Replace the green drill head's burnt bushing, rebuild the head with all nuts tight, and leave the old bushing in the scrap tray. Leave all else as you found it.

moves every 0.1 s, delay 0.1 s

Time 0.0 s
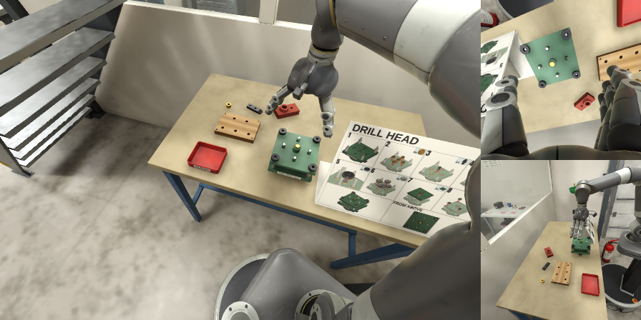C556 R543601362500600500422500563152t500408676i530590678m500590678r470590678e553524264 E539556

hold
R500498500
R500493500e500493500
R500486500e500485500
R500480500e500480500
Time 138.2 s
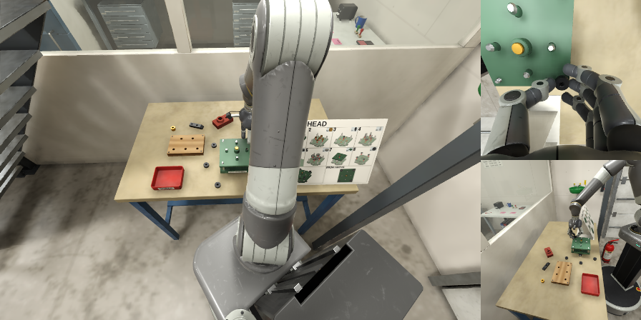C554 R509667404500600501471500596022t500478675i530511675m500524679r470513675e517532330 E464555

R500500502499448500500t500511497i500502501m500488497r500502501
R499500501500449500500t500508497i500503501m500490497r500503501
R499500501500448500500t500507497i500504501r500503501
R499500500500448500500t500506498m500492498r500503501
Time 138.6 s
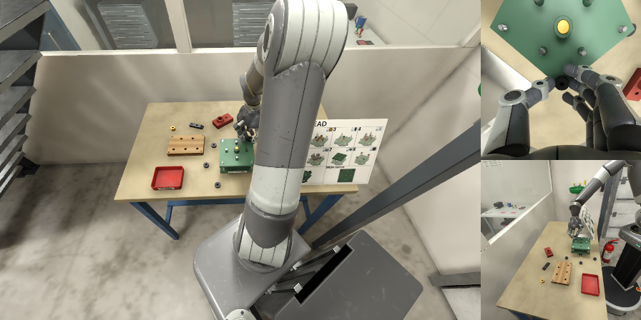C554 R509667404500600501411500546023t500477676i530515676m500524678r470515676e521533331 E464555

R499500500500447500500m500490497e515503501
R499500500499446500500t500508497
R499500500499446499500t500510497i500499500m500489497r500499500
R499500499500446500500
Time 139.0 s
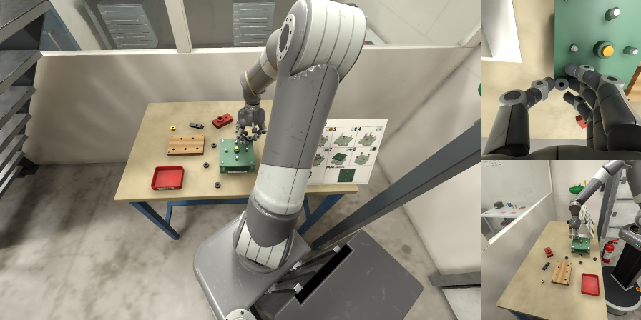C554 R509667404500600500403500476023t500477676i530516676m500523678r470517677e527534331 E464555

R499500499500446500500t500511496i500498499m500488496
R500501499500447500500t500510497i500499500m500490497
R500500499500463500500t500504499m500495499
R500500498500485500500t500499500i500501500m500501500r500501500
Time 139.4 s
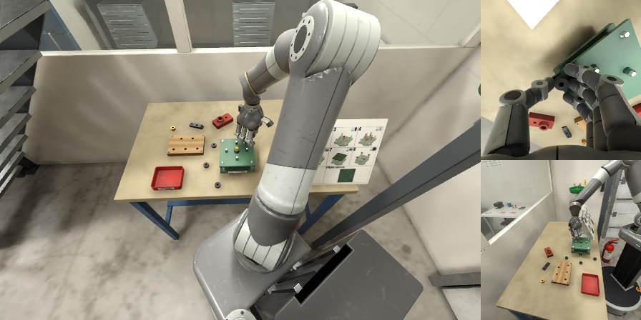C554 R509667404500600500446500416024t500477676i530515676m500523679r470515676e533535331 E464555

Rt500498500i500503500m500502500r500503500
Rt500497500i500504500m500503500r500504500
Rt500497500i500505501m500504500r500505501
Ri500504500m500502499r500504500
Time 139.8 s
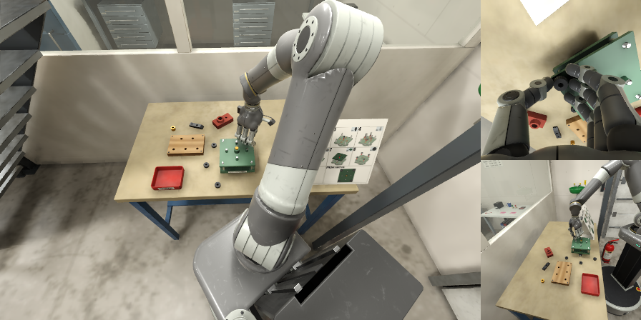C554 R509667404500600500446500416030t500473676i530519677m500527679r470520677e533535331 E464555

Rt500498499i500503500m500501500
R500500501500516500500i500504500r500503500
R500500501500539500500i500504501r500504501
R500500500500552500500i500504501m500499500e489497499
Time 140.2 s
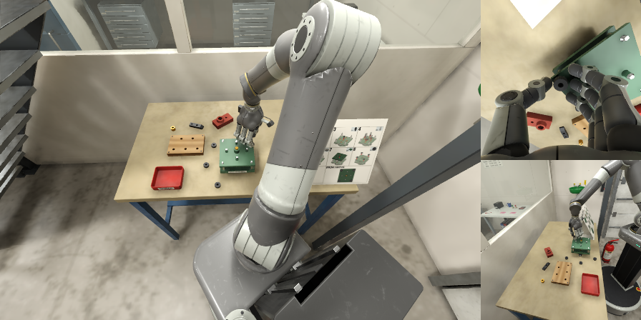C554 R509667404500600500418500442032t500472675i530523677m500527678r470523677e531535331 E464555

R500500500500554500500i500503501
R501500500500554500500
R500500500500554500500
R499500500500554500500
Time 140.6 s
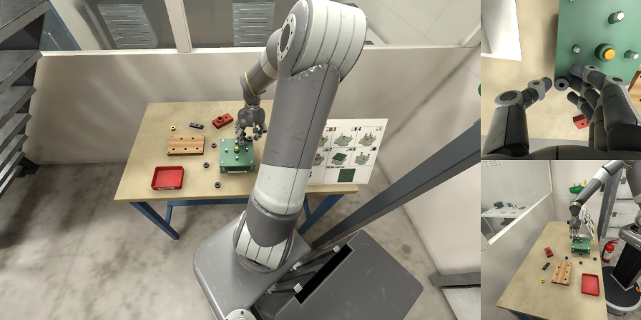C554 R509667404500600500403500522031t500471675i530525678m500526678r470525677e525534331 E464555

R500500500500553500500
R500500500500552500500r500501500
R500500499500551500500
R500500499500551500500
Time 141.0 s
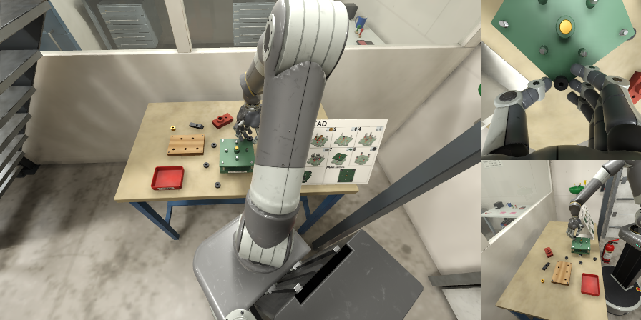C554 R509667404500600500440500580031t500471675i530525678m500526678r470525678e519533331 E464555

R500499500500551500500
R500499501500551500500
R500500500500552500500e492500499
R500500500500552500500i500501501
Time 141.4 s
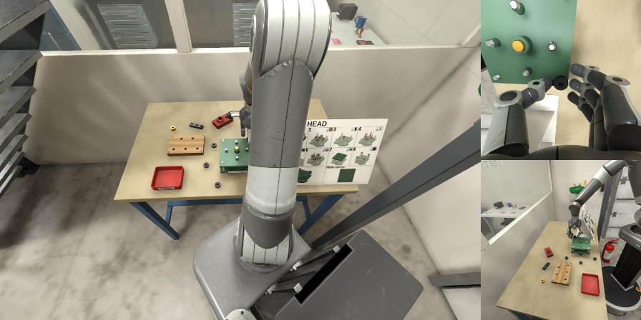C554 R509667404500600500525500597031t500471675i530525678m500526678r470526678e514532330 E464555

R501500500500552500500
R499500500500552500500
R499500499500553500500
R500500499500553500500
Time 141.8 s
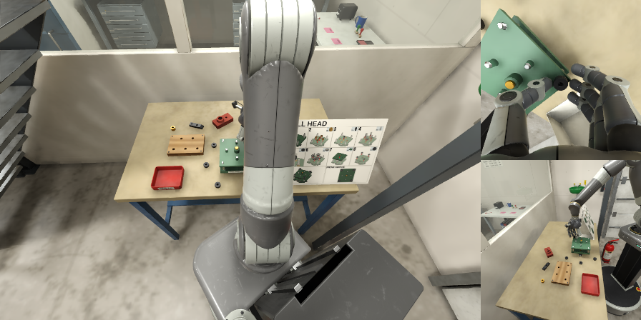C554 R509667404500600500588500548031t500471675i530526679m500526678r470526678e509532330 E464555

R500500500500554500500
R500500500500554500500
R500500500500554499500
R500500500500554499500e489500500
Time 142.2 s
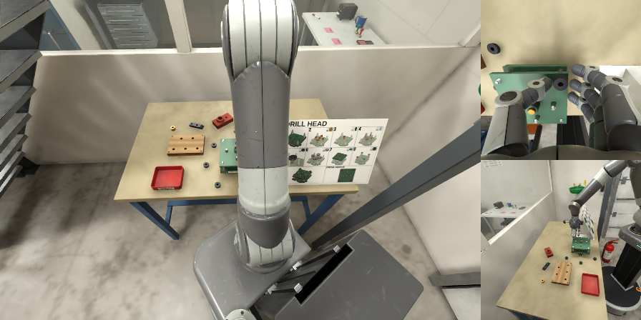C554 R509667404500600500595500467031t500471675i530526679m500526678r470526678e503533330 E464555

R500500500500554500500
R501500500500554500500
R500500500500554500500
R499500500500554500500t500504501i500494500m500494500r500496501
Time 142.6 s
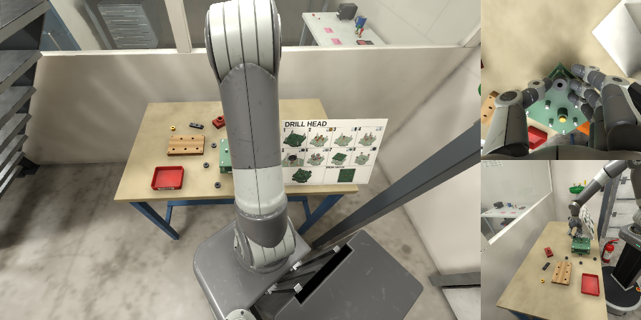C554 R509667404500600500548500412031t500471675i530526679m500526678r470526678e498534330 E464555

R500500500500554499500
R500500500500547499500r500496500
R500500500500526500500t500502500i500498500m500499500r500499500
R500500500500501500500t500505498i500498499m500496499r500498499
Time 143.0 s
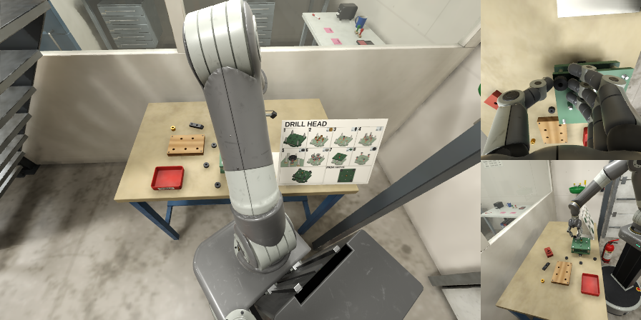C554 R509667404500600500486500401026t500474676i530521679m500523679r470522678e492535330 E464555

R501500500500473500500t500509497i500496498m500494498r500496499
R500500500500453500500t500512496i500494498m500492497r500495498e517496499
R500500500500446500500
R500500499500445500500t500511496i500496499m500491497r500496499
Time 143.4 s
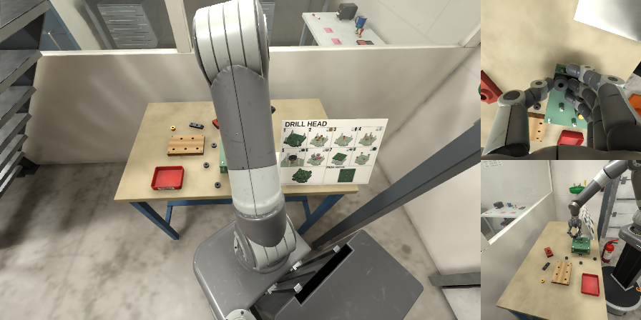C554 R509667404500600500553500415023t500476676i530515677m500522678r470517676e497534330 E464555

R500500499500445500500
R500500499500445500500
R500500498500445500500
R501500498500446500500m500490497
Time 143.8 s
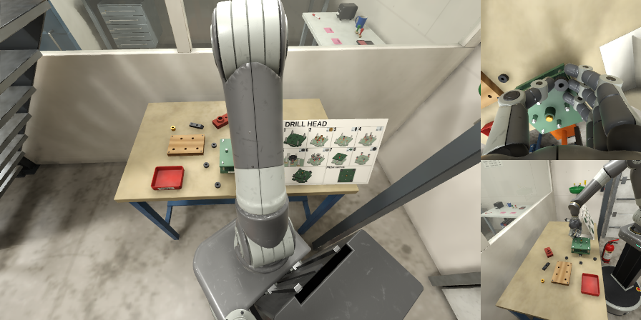C554 R509667404500600500598500482022t500477675i530514676m500523678r470515676e503533330 E464555

R501500499500446500500
R501500499500445500500
R501500499500445500500e517499500
R502500499499446500500
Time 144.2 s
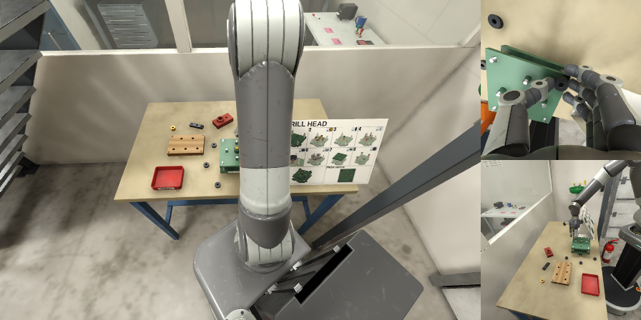C554 R509667404500600501585499553022t500477675i530514676m500523678r470515676e509532330 E464555

R502500499499447500500
R502500500500448500500
R502499500500448500500
R502500500500448500500
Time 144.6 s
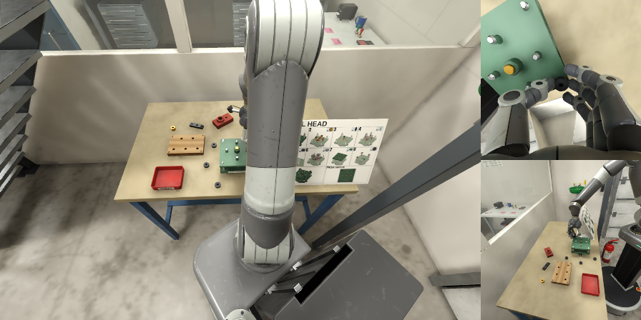C554 R509667404500600500520499598022t500477675i530514676m500523678r470515676e514532330 E464555

R502500500499448500500
R501500500499448500500
R501500501500448500500
R501500501500448500500
